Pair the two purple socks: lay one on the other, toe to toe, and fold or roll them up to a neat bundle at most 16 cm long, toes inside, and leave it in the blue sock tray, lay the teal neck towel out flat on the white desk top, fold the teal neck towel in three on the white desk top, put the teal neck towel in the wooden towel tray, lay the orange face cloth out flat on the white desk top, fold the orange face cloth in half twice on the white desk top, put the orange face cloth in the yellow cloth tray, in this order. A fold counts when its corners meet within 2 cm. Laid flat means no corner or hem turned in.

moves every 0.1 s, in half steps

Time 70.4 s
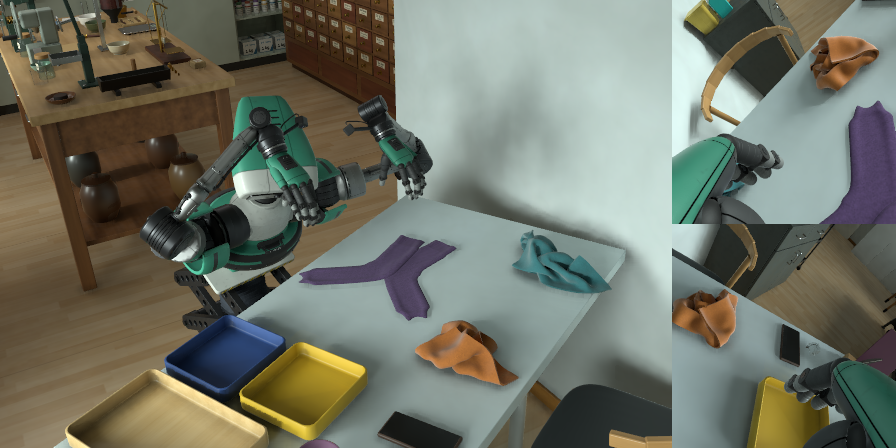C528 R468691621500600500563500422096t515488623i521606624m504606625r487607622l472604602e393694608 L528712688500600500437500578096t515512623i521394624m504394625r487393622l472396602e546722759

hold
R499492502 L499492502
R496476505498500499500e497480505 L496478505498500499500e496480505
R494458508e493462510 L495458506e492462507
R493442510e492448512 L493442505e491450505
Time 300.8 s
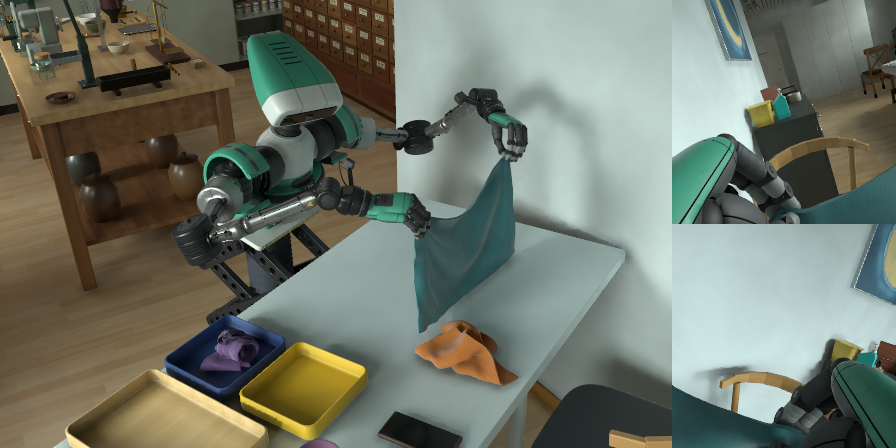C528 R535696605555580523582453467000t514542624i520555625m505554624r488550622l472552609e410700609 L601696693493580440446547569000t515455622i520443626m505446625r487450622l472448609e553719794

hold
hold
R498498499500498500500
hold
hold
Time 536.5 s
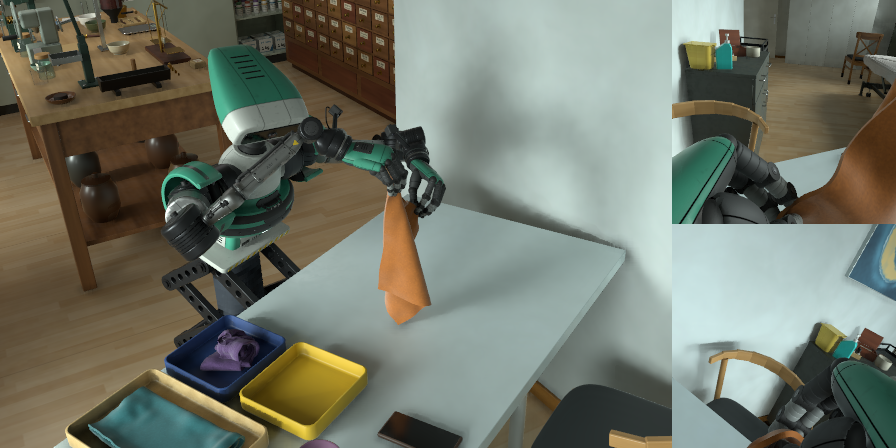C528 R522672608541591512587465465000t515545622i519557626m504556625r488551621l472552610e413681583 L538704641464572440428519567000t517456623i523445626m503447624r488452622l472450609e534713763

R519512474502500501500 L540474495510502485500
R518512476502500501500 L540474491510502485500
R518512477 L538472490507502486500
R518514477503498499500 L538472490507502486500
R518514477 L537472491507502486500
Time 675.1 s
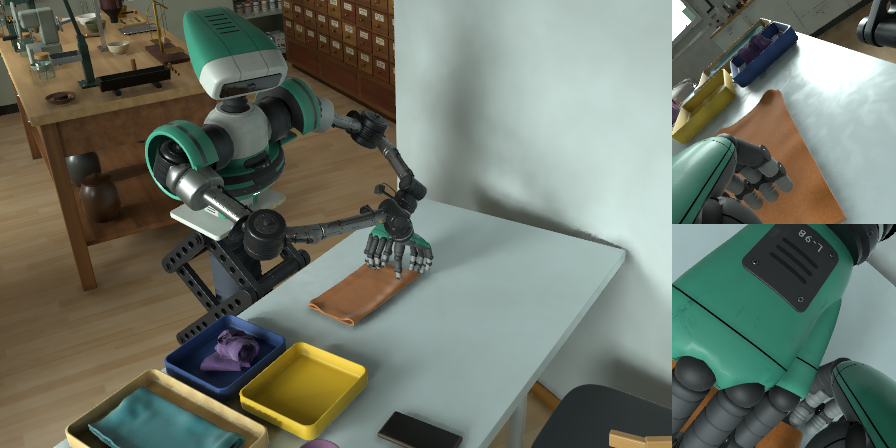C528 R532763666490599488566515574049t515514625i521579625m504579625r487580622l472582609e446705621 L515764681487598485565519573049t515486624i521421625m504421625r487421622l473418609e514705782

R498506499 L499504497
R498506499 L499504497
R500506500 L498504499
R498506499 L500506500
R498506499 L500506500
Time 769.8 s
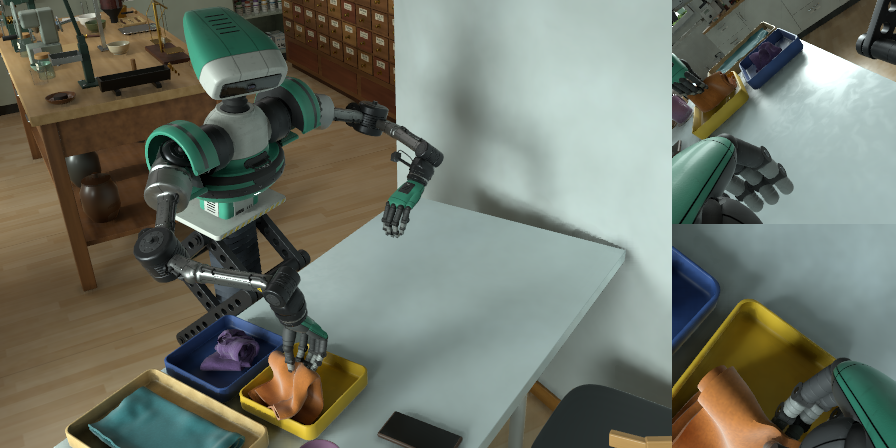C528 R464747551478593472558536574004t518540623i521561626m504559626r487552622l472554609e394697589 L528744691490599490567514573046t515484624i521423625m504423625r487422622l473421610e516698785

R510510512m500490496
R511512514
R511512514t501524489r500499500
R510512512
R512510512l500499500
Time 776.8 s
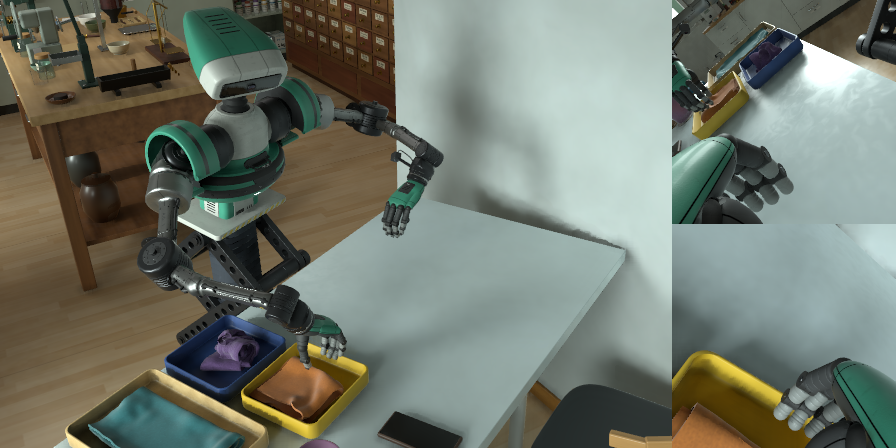C528 R474752565498600498567503575042t515519624i521575625m504575626r487576622l473578610e393704592 L528744691490599490567514573046t515484624i521423625m504423625r487422622l473421610e516698785

R477470473502524496500
R477474478504524497500t500499500l500501500
R478474476504526497500
R477474473501526498500
R479476474501526498500
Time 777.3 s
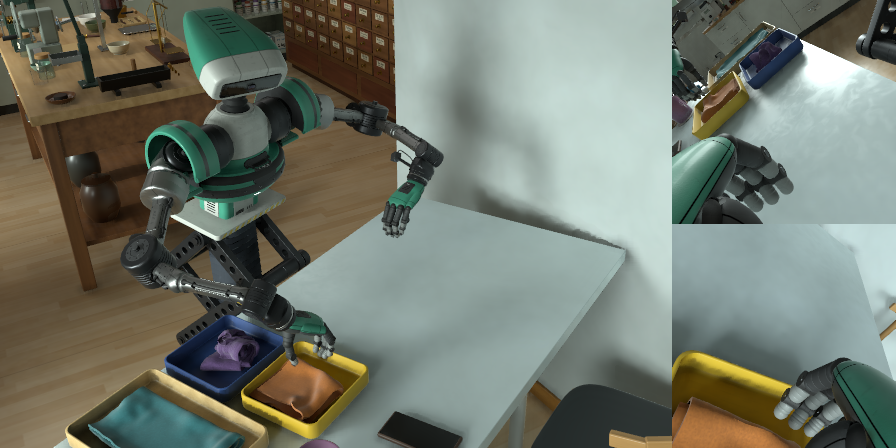C528 R469746559500600500580500560044t515517624i521576625m504576626r488577622l473579610e384702591 L528744691490599490567514573046t515484624i521423625m504423625r487422622l473421610e516698785

R481478475500524500500
R481482475500526500500
R479482474500526500500
R478484476500526500500
R477484473500526500500e470480499
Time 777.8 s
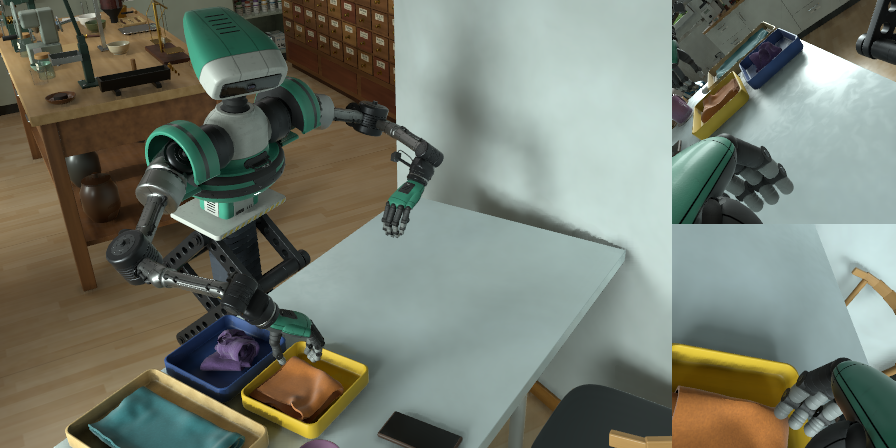C528 R464741552500600500592500539044t515517624i521576625m504576626r488577622l473579610e377699591 L528744691490599490567514573046t515484624i521423625m504423625r487422622l473421610e516698785

R477484473500526500500
R477484473500526500500
R479486474500526500500
R479490474500526500500
R480492473500526500500
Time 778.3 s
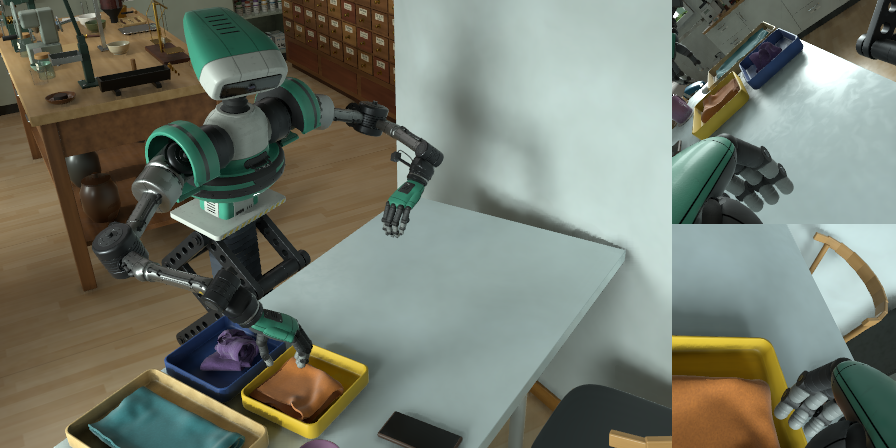C528 R458737546500600500599500517044t515517624i521576625m504576626r488577622l473579610e371694591 L528744691490599490567514573046t515484624i521423625m504423625r487422622l473421610e516698785

R479494474500524500500
R486494482498516499500
hold
hold
hold
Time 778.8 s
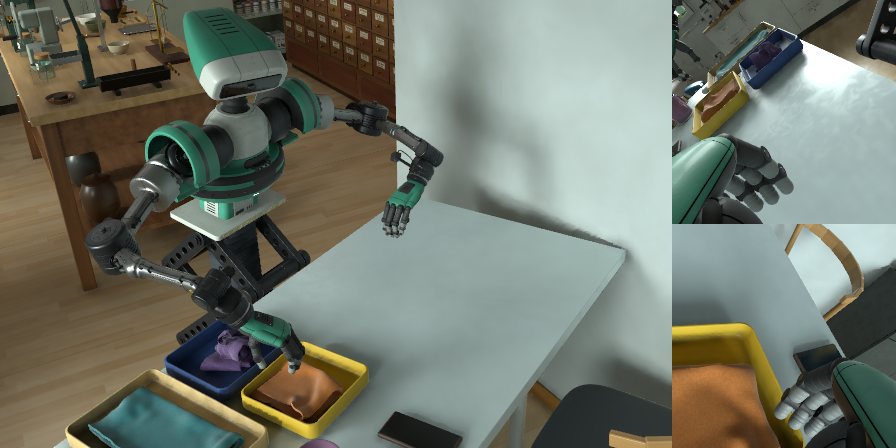C528 R456736542500600500600500505044t515517624i521576625m504576626r488577622l473579610e368692591 L528744691490599490567514573046t515484624i521423625m504423625r487422622l473421610e516698785

R491502505500490504500
R480504510501482507500
R476504513500478509500
R476506513500478509500
R478510514498478508500
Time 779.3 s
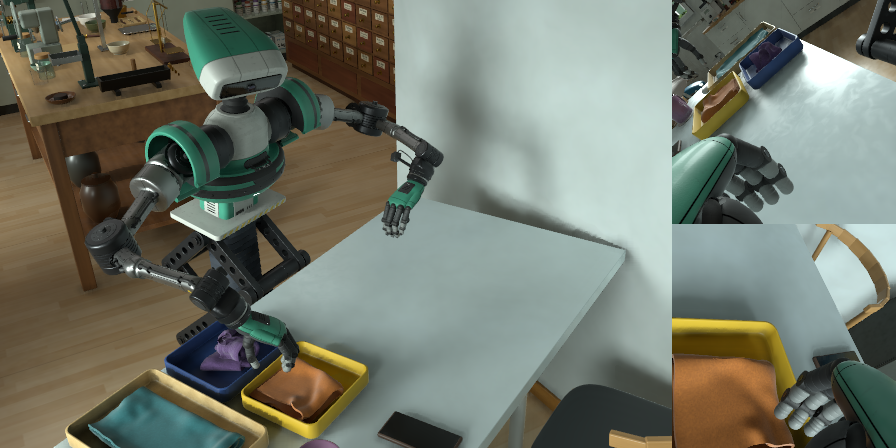C528 R451737544495600499598505519044t515517624i521576625m504576626r488577622l473579610e368692591 L528744691490599490567514573046t515484624i521423625m504423625r487422622l473421610e516698785

R480514513497476510500
R481514511497476512500
R484514510497476510500
R486516511497476510500
R488518510497476510500
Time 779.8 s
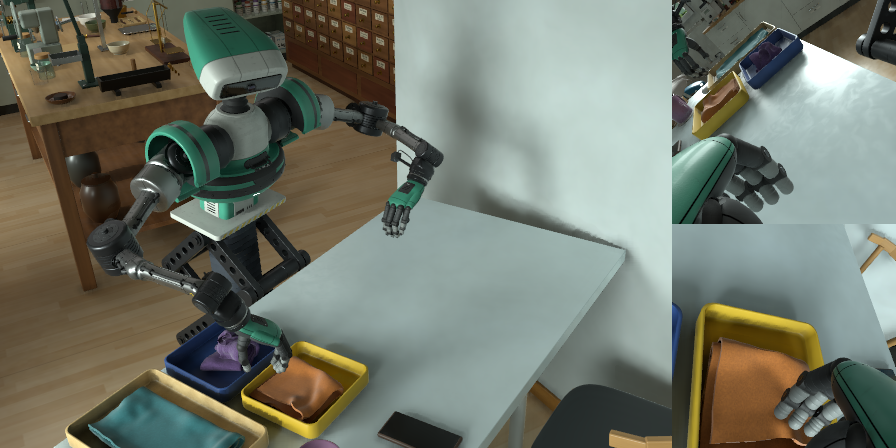C528 R446741547487599495591514538044t515517624i521576625m504576626r488577622l473579610e369693591 L528744691490599490567514573046t515484624i521423625m504423625r487422622l473421610e516698785

R491518509495476511500
R492518507495476511500
R492520507495474511500
R495522506493474510500
R495526506492474512500
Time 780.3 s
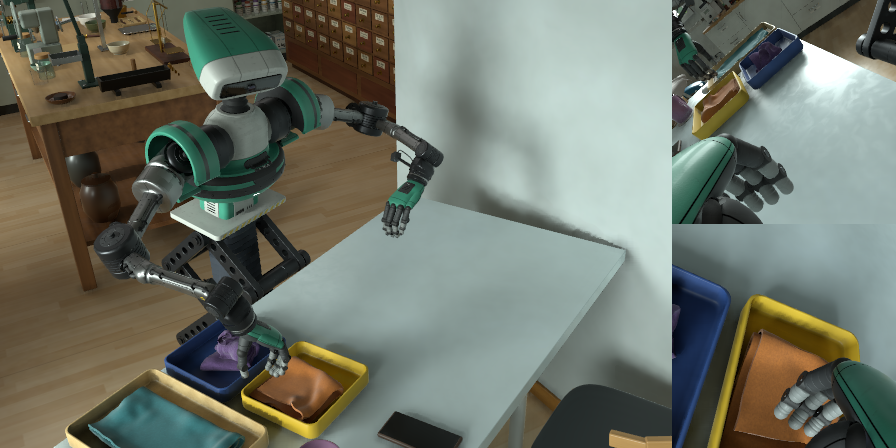C528 R444746548480597487579524556044t515517624i521576625m504576626r488577622l473579610e372695591 L528744691490599490567514573046t515484624i521423625m504423625r487422622l473421610e516698785

R497530507492474512500
R498536508490474511500
R499534506491474509500
R500522504495482506500
hold
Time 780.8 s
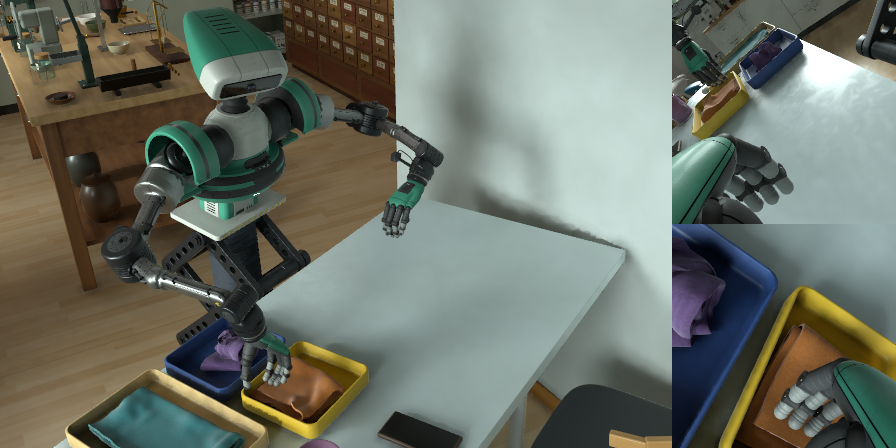C528 R444754550476594476564534569044t515517624i521576625m504576626r488577622l473579610e376697591 L528744691490599490567514573046t515484624i521423625m504423625r487422622l473421610e516698785

R500500500
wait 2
R499502502
R499508502
R499512502
R499512502
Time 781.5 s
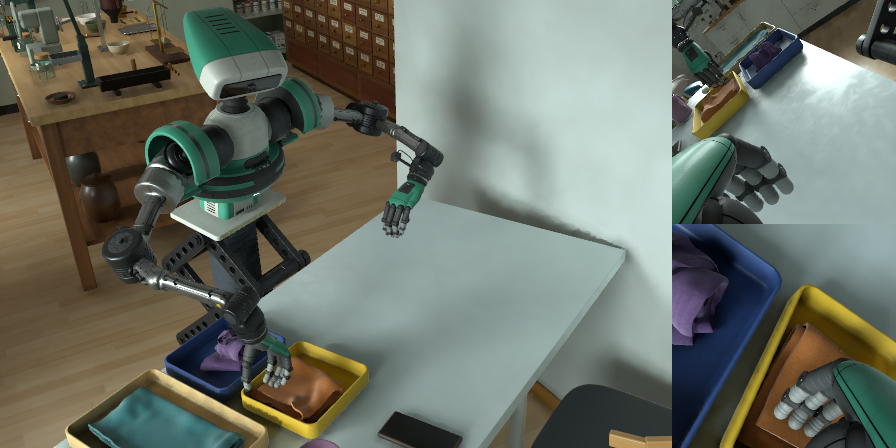C528 R444755550476594475563534569044t515517624i521576625m504576626r488577622l473579610e376698591 L528744691490599490567514573046t515484624i521423625m504423625r487422622l473421610e516698785

R499508502
R502506501
R502506501
R500506500
R497506501
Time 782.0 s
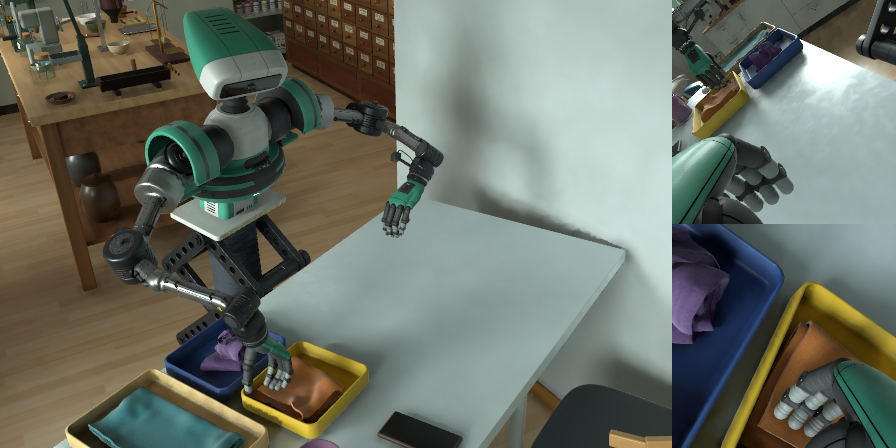C528 R444757550476594475563534569044t515517624i521576625m504576626r488577622l473579610e376699591 L528744691490599490567514573046t515484624i521423625m504423625r487422622l473421610e516698785

R499504502
R500504500
R500502500
hold
hold
hold
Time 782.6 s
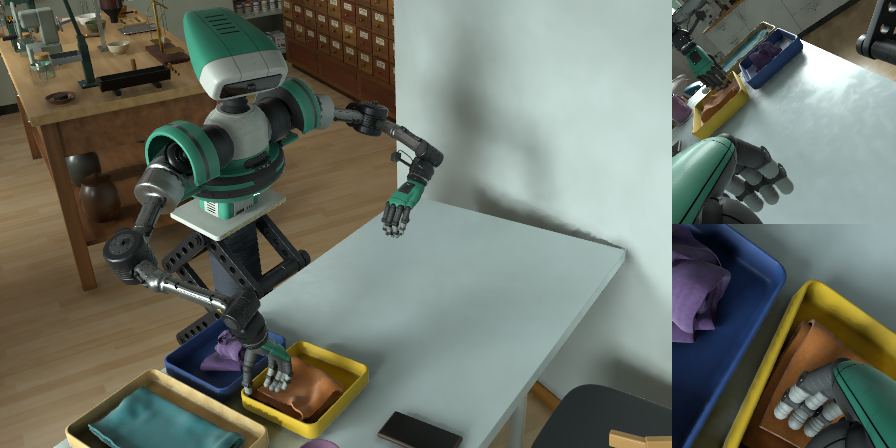C528 R444758550476594475563534569044t515517624i521576625m504576626r488577622l473579610e376699591 L528744691490599490567514573046t515484624i521423625m504423625r487422622l473421610e516698785

R497500501
R496500500
R494498499
R495498497
R496500498
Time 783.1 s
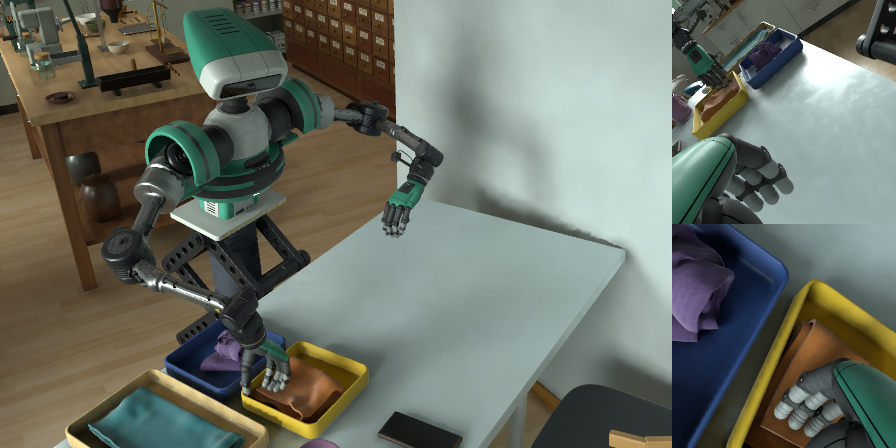C528 R443758550476594475564534569044t515517624i521576625m504576626r488577622l473579610e375698591 L528744691490599490567514573046t515484624i521423625m504423625r487422622l473421610e516698785

R496500498
R496500500
R494500499
hold
R498500499
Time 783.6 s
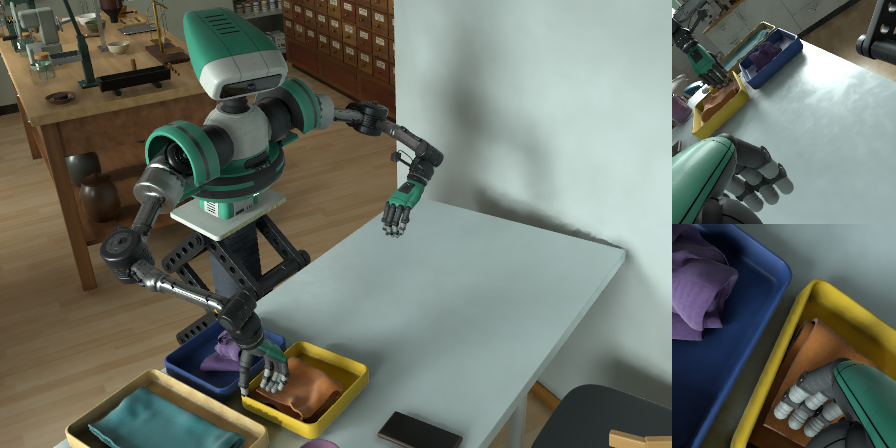C528 R442758549476594475564534569044t515517624i521576625m504576626r488577622l473579610e374698591 L528744691490599490567514573046t515484624i521423625m504423625r487422622l473421610e516698785

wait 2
R498500499
R497500496
R495500496
R495500496
R495500496
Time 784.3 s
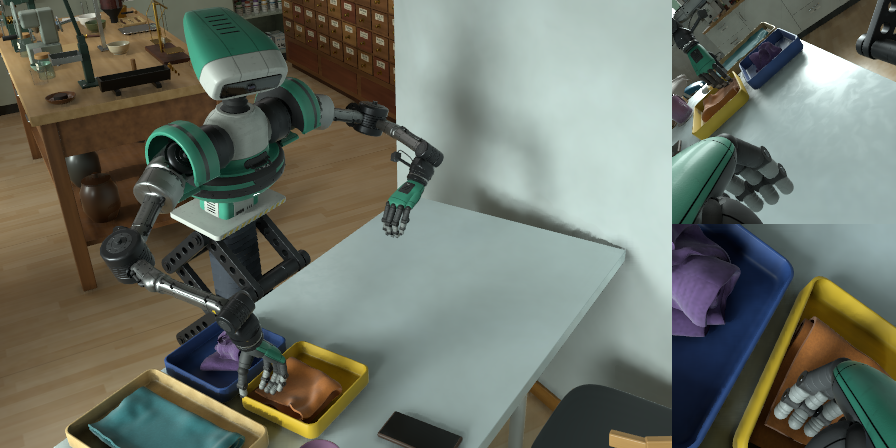C528 R441758549476594475563534569044t515517624i521576625m504576626r488577622l473579610e374698591 L528744691490599490567514573046t515484624i521423625m504423625r487422622l473421610e516698785

R496500494
hold
R497500496
R495498496
R495498496
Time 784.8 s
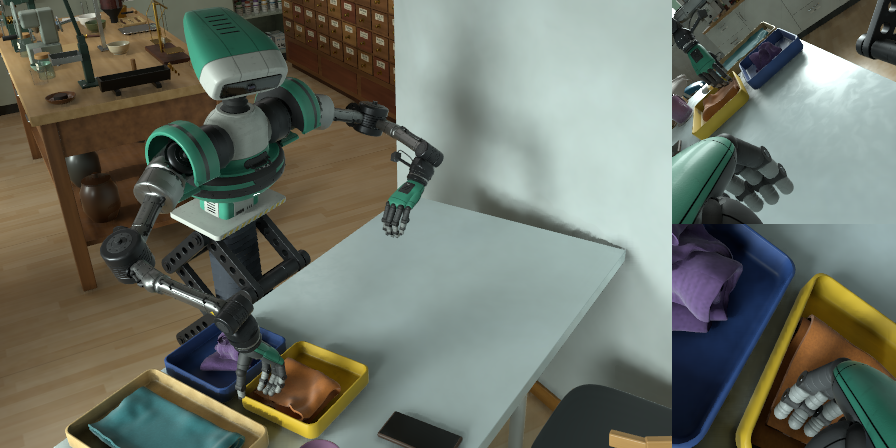C528 R440758547476594475563534569044t515517624i521576625m504576626r488577622l473579610e374698591 L528744691490599490567514573046t515484624i521423625m504423625r487422622l473421610e516698785

R495498496
R495500496
R495500496
R497500496
hold
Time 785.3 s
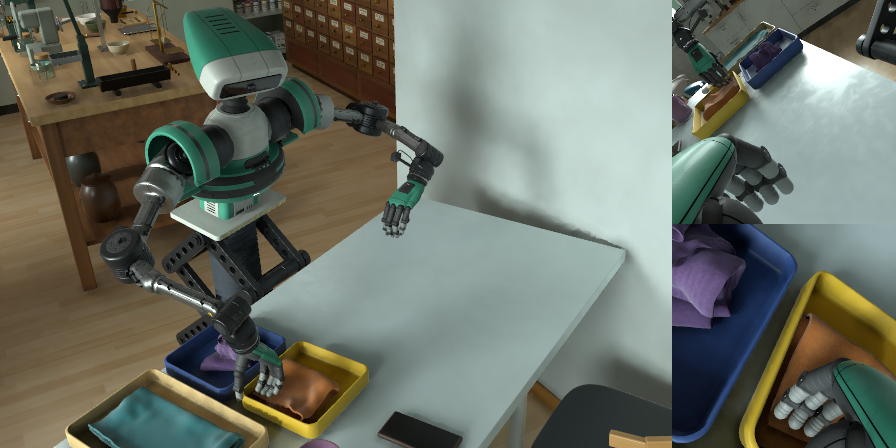C528 R439758546476594475564534569044t515517624i521576625m504577626r488577622l473579610e374698591 L528744691490599490567514573046t515484624i521423625m504423625r487422622l473421610e516698785

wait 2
R498500499
R497500496
R495500496
R495500497
R495500497
